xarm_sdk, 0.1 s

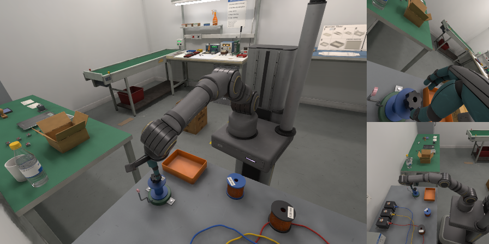R 551 -31 125, 0 0 -100, -37 -93 0, 50, tips 13 8 105, 20 70 105, 5 71 105. Base. Camera 758 351 539, -58 -64 -51, -70 71 -8
arm.set_servo_cartesian([551.4, -30.5, 124.5, 179.9, 0.1, -22.0])
arm.set_gripper_position(526)
arm.move_thumb(12.8, 8.0, 104.5)
arm.move_index(20.2, 70.3, 105.2)
arm.move_middle(5.3, 70.7, 105.3)
base.move(0.0, 0.0, 0.0)

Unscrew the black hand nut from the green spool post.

arm.set_servo_cartesian([552.9, -31.3, 105.2, 179.9, 0.1, -21.9])
arm.set_gripper_position(494)
arm.move_thumb(12.8, 11.0, 104.5)
arm.move_index(20.2, 67.3, 105.1)
arm.move_middle(5.3, 67.7, 105.3)
base.move(0.2, -0.2, 0.0)
